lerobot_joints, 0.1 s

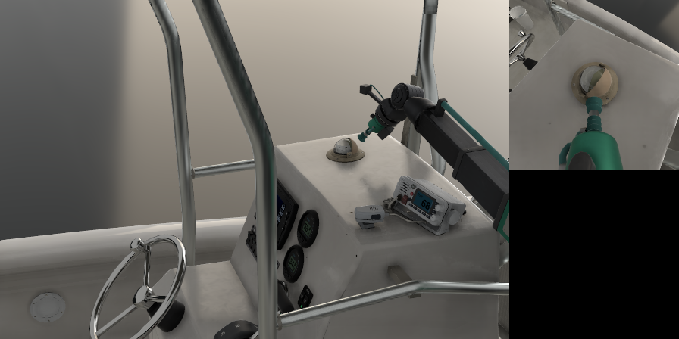R joints 83 104 154 154 18 -67 139, 220 -862 1267, 37 -55 -75, -72 -68 15, 40. Torso joints 718. Camera 1128 1085 2114, -27 -87 -41, -96 29 2
{"j1.pos": 82.5, "j2.pos": 104.3, "j3.pos": 153.8, "j4.pos": 153.7, "j5.pos": 18.4, "j6.pos": -67.3, "j7.pos": 139.4, "grip.pos": 100, "t1.pos": 717.5}

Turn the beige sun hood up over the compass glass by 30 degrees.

{"j1.pos": 83.5, "j2.pos": 102.8, "j3.pos": 169.8, "j4.pos": 169.8, "j5.pos": 23.5, "j6.pos": -71.7, "j7.pos": 139.8, "grip.pos": 100, "t1.pos": 717.5}
